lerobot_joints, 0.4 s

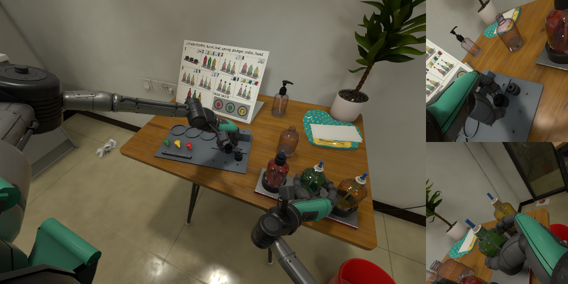R joints 20 11 -59 95 119 91 -11, 506 -57 837, 96 11 -26, 11 -99 0, 55, tips 15 9 124, 24 78 125, 7 79 125, -10 40 61, -21 39 55. L joints 95 57 -115 95 69 -28 25, 560 226 806, 1 1 -100, -89 46 -1, 22, tips 15 -26 124, 24 -64 126, 6 -61 125, -10 -41 57, -21 -41 52. Torso joints 248. Base. Head 27 39. Camera 128 39 1303, 61 35 -71, 45 -89 -5
{"right_j1.pos": 20.0, "right_j2.pos": 10.9, "right_j3.pos": -58.9, "right_j4.pos": 95.1, "right_j5.pos": 118.7, "right_j6.pos": 91.0, "right_j7.pos": -11.4, "right_grip.pos": 57, "right_thumb_x.pos": 14.9, "right_thumb_y.pos": 8.9, "right_thumb_z.pos": 124.2, "right_index_x.pos": 23.6, "right_index_y.pos": 78.0, "right_index_z.pos": 125.2, "right_middle_x.pos": 6.6, "right_middle_y.pos": 78.9, "right_middle_z.pos": 125.4, "right_ring_x.pos": -9.8, "right_ring_y.pos": 40.1, "right_ring_z.pos": 60.8, "right_little_x.pos": -20.7, "right_little_y.pos": 39.2, "right_little_z.pos": 55.1, "left_j1.pos": 94.7, "left_j2.pos": 56.6, "left_j3.pos": -114.6, "left_j4.pos": 95.0, "left_j5.pos": 69.3, "left_j6.pos": -28.2, "left_j7.pos": 24.5, "left_grip.pos": 22, "left_thumb_x.pos": 14.8, "left_thumb_y.pos": -25.9, "left_thumb_z.pos": 124.2, "left_index_x.pos": 23.8, "left_index_y.pos": -64.2, "left_index_z.pos": 125.5, "left_middle_x.pos": 6.4, "left_middle_y.pos": -60.8, "left_middle_z.pos": 125.4, "left_ring_x.pos": -9.6, "left_ring_y.pos": -41.0, "left_ring_z.pos": 57.3, "left_little_x.pos": -21.5, "left_little_y.pos": -41.0, "left_little_z.pos": 52.0, "t1.pos": 248.3, "forward.pos": 0.0, "left.pos": 0.0, "turn_left.pos": 0.0, "pan.pos": 26.9, "tilt.pos": 38.9}

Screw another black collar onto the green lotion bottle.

{"right_j1.pos": 20.0, "right_j2.pos": 10.9, "right_j3.pos": -58.9, "right_j4.pos": 95.1, "right_j5.pos": 118.7, "right_j6.pos": 90.9, "right_j7.pos": -11.3, "right_grip.pos": 41, "right_thumb_x.pos": 16.0, "right_thumb_y.pos": 22.6, "right_thumb_z.pos": 123.3, "right_index_x.pos": 22.9, "right_index_y.pos": 70.4, "right_index_z.pos": 124.2, "right_middle_x.pos": 6.5, "right_middle_y.pos": 71.3, "right_middle_z.pos": 124.1, "right_ring_x.pos": -9.8, "right_ring_y.pos": 41.1, "right_ring_z.pos": 56.9, "right_little_x.pos": -21.0, "right_little_y.pos": 40.2, "right_little_z.pos": 52.4, "left_j1.pos": 98.7, "left_j2.pos": 52.9, "left_j3.pos": -110.5, "left_j4.pos": 105.9, "left_j5.pos": 52.8, "left_j6.pos": -46.7, "left_j7.pos": 58.5, "left_grip.pos": 7, "left_thumb_x.pos": 16.0, "left_thumb_y.pos": -38.9, "left_thumb_z.pos": 121.1, "left_index_x.pos": 22.6, "left_index_y.pos": -56.7, "left_index_z.pos": 123.5, "left_middle_x.pos": 6.4, "left_middle_y.pos": -55.6, "left_middle_z.pos": 123.5, "left_ring_x.pos": -10.4, "left_ring_y.pos": -41.7, "left_ring_z.pos": 56.7, "left_little_x.pos": -21.1, "left_little_y.pos": -40.7, "left_little_z.pos": 52.1, "t1.pos": 248.5, "forward.pos": 0.0, "left.pos": -0.1, "turn_left.pos": 0.0, "pan.pos": 26.9, "tilt.pos": 38.9}
